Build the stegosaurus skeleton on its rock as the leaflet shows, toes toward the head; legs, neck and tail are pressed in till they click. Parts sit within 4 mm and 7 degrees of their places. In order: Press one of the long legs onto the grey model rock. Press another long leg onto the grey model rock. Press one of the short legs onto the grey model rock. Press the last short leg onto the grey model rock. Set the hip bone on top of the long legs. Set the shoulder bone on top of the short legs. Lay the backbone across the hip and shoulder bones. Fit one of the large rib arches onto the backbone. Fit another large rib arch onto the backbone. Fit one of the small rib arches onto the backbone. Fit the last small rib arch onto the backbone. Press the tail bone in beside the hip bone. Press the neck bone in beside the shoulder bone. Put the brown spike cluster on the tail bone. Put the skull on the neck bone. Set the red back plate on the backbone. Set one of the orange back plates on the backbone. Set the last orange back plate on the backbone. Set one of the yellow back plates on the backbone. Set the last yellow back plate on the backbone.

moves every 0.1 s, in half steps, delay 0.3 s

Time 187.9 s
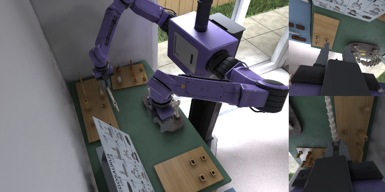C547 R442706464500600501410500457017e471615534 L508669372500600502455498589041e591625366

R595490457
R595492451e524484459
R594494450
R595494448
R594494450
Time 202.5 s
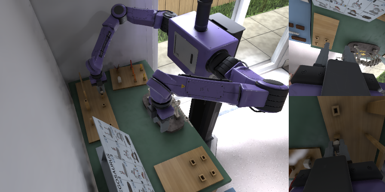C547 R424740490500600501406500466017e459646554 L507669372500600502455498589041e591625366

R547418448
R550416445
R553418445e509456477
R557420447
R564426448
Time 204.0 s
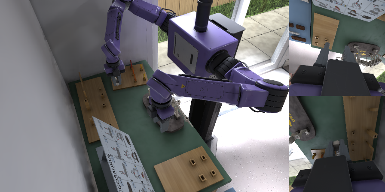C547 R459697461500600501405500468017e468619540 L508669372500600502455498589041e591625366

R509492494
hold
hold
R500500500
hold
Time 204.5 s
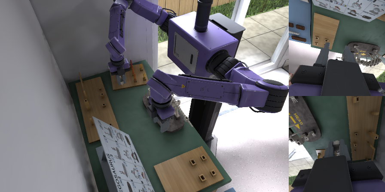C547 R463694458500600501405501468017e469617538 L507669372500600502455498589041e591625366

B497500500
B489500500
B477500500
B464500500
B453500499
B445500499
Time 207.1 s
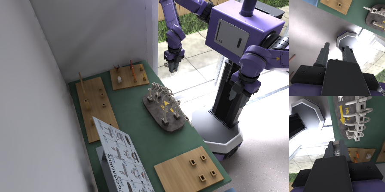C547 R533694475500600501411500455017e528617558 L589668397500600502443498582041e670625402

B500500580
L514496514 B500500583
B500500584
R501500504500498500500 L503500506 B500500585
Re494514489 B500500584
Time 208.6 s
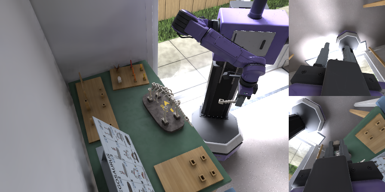C547 R602693416499600501471501404017e538617470 L698669401498600501401498516041e751626465

R496500501500502500500 L496500501 B501500507
B508500501
R496502501 B521500500
R496504499 B536500500
B548500499
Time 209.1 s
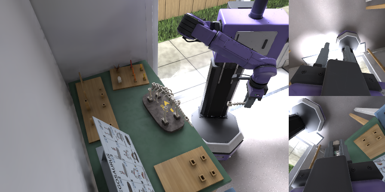C547 R610693413499600501477500403017e543617462 L706668406498600501400498509041e756626475

B557500499
B561500499
B561500499
B556500499
B547500500
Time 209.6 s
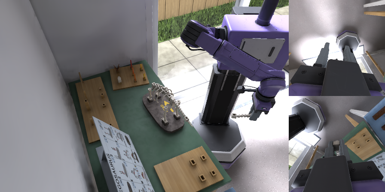C547 R607694388499600501477501403017e540618436 L703668380498600501400498509041e752624447

B534500501
B519500501
L489492511 B506500498
B500500490
B499500478
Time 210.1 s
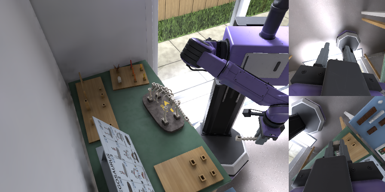C547 R607694366498600501477501403017e540617416 L703670358498600502400498509041e751625428

B499500467
R500502494 L501504493 B500500457
B500500447
L492498500 B500500438
B500500431
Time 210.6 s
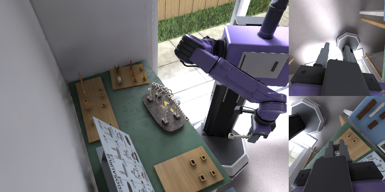C547 R596694370499600501468500405017e534617423 L692669353498600501402498518041e746625416

L497498503 B500500426
R501500501 B500500422
B500500419
B500500417
B500500417
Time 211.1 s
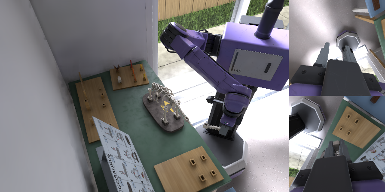C547 R569694383500600501446501416017e523618449 L657669343499600501409498542041e726625390

B500500419
B500500423
B500500428
B500500435
B500500443
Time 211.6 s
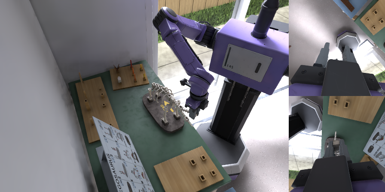C547 R543694406500600501424501435017e519618482 L616669342499600502425498566041e696625367

B500500453
L503500500 B500500462
L504500499 B500500473
R503498497 B500500484
L504500499
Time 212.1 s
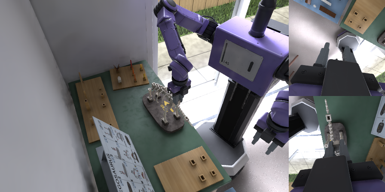C547 R530694425500600501413501452017e522618505 L589669348500600502440499580041e673625357

hold
R501500499
hold
hold
R496500510
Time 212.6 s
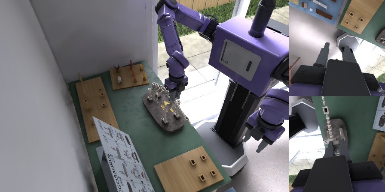C547 R529694427500600501411501454017e522617508 L586669349500600502442498581041e669625356

R491500523
R483502545
R473504566
R461504589e487512589
R455506603
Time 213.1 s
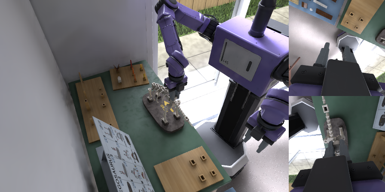C547 R528694429500600501411501454017e522617509 L586669349500600502442498581041e670625356

R454508613
R454508616
R454508616e505540616
R454510613
R454514607
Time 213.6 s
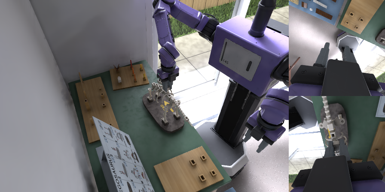C547 R520695447500600500411500454017e520620526 L586669349500600502442498581041e670625356

R457520599
R460530587
R463538576
R468546562
R473548549
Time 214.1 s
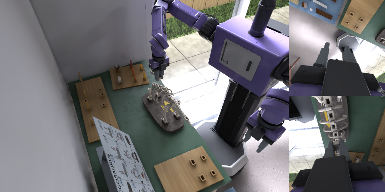C547 R511698469500600500411500454017e522629549 L586669349500600502442498581041e670625356

R483550534
R490548521e500532514
R496544510
R499538504
R500530500
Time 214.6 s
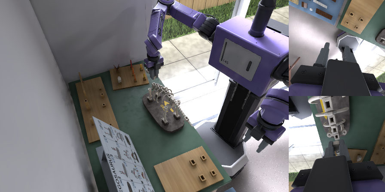C547 R506707480500600501411501454017e525638559 L586669349500600502442498581041e670625356

R500520500
R501512501
hold
hold
hold
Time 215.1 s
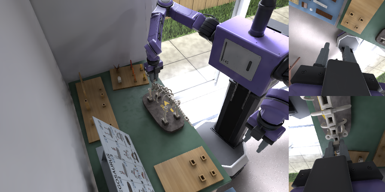C547 R506714481500600501411501454017e524641560 L586669349500600502442498581041e670625356

R500502500
R500506497
R500512497
R501516499
R500516500
R501516501
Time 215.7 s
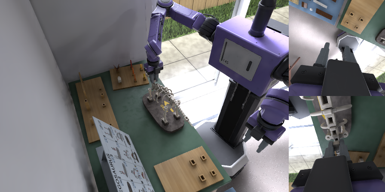C547 R506715481500600501411501454017e524641560 L586669349500600502442498581041e670625356

R500516500
R501516501
R500514500
R500512500
R500510500
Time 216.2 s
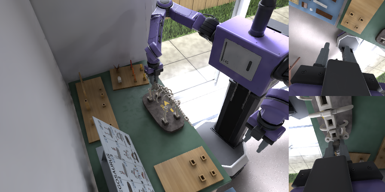C547 R506718480500600501411501454017e523642559 L586669349500600502442498581041e670625356

hold
hold
R499508501
hold
hold
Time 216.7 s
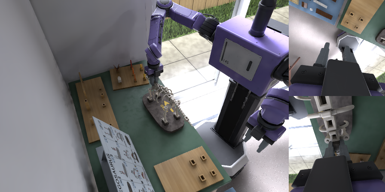C547 R506719480500600501411500454017e523642559 L586669349500600502442498581041e670625356

hold
R499510501
hold
R499512501
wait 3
R499508501
R499504501
R499500501
R499496501
hold
hold
R500496500
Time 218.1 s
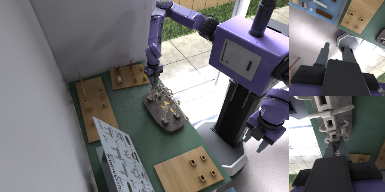C547 R506719480500600501411501454017e523642559 L586669349500600502442498581041e670625356

hold
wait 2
R500500500
R500502500500500500506
R500504500
R500506500500500500515
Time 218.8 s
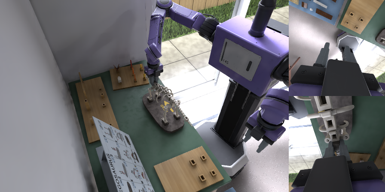C547 R506719481500600502411501454017e523642559 L586669349500600502442498581041e670625356

hold
R500502500500500500510
R501494501
R501484501
R500472500
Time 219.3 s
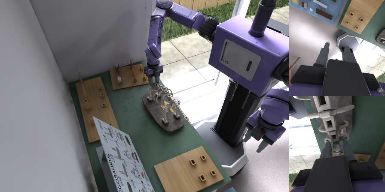C547 R506720481500600502411501454042e523642559 L586669349500600502442498581041e670625356

R499460499
R500448497
R501440499
R501442499
R500450500
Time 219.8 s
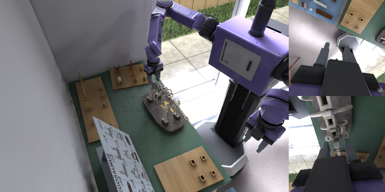C547 R506715481500600501411501454042e524641559 L586669349500600502442498581041e670625356

R499468501
hold
hold
hold
hold
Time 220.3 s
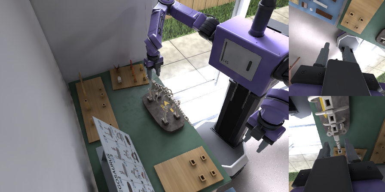C547 R506705480500600501411501454042e525638560 L586669349500600502442498581041e670625356

R497500503500502500500
R490500507500508500500
R479500515500518500500
R470500524500528500500e507520516
R459502532500536500500
R450502538500542500500
R445502541500546500500
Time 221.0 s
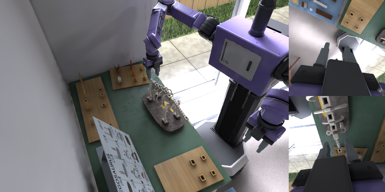C547 R504705482500600501409501459042e526640562 L586669349500600502442498581041e670625356

R445502541500548500500
R446502539501548501500
R446502539501546501500
R445502541501546501500
R445502541500548500500
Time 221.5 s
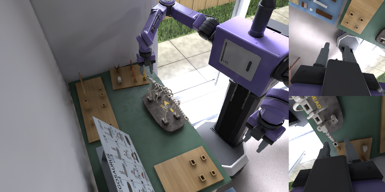C547 R494705489501600501401501488042e528643565 L586669349500600502442498581041e670625356

R445504541500548500500
R446504542500548500500
R446506545501548501500
R447510549501548501500
R447516552501548501500
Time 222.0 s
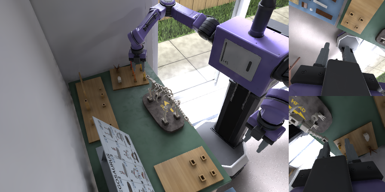C547 R484706496501600501402501518042e528645566 L586669349500600502442498581041e670625356

R447520555500548500504
R449524559500548500500
R449526562501546501500
R449528562501546501500
R450528560501546501500
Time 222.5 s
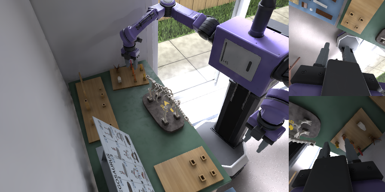C547 R472708507502600501415501552046e529646567 L586669349500600502442498581041e670625356

R450528560501548501500
R451528562501548501500
R450528563500548503500
R450528563499548501500e492506491
R451528565499546501500
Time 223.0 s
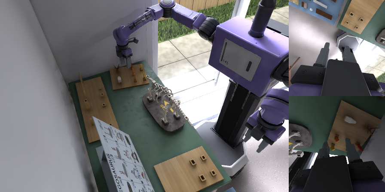C547 R462714519502600501436500577046e528647567 L586669349500600502442498581041e670625356

R453530563500542500500
R456532563501536501500
R459532563501528501500
R463534562501522501500
R466536562501516501500
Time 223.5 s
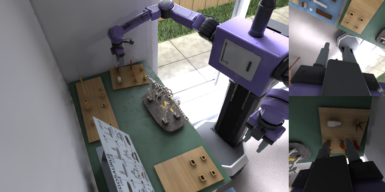C547 R452720531502600500464501593046e526647564 L586669349500600502442498581041e670625356

R471538559501512501500
R474536554501510501500
R480536542
R484536532
R490534521500502500500
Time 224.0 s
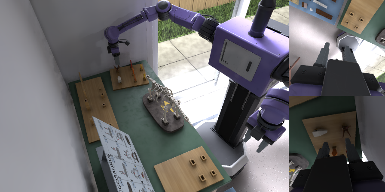C547 R445727543502600500476500597046e523648560 L586669349500600502442498581041e670625356

R496532513
R499524507
R499516504
R500508503
hold
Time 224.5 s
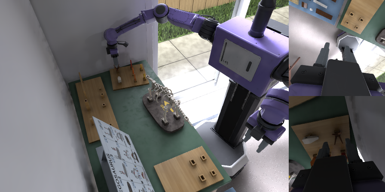C547 R442734549502600500479500598046e520650556 L586669349500600502442498581041e670625356

R500502500
hold
hold
hold
R500504500
R501512499
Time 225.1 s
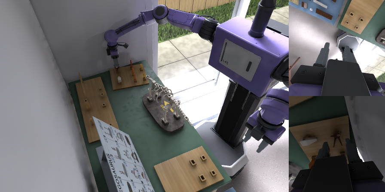C547 R442736550502600500479500598046e520651555 L586669349500600502442498581041e670625356

R501522499
R501530499
R501534501500502500500
R501536501
R501534501
R500534500
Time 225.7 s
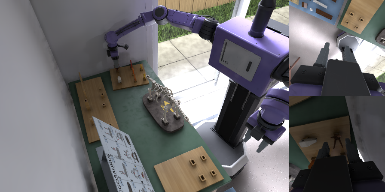C547 R442740549502600500479500598046e519653554 L586669349500600502442498581041e670625356

R500526500
R500520500
hold
R500504500
hold
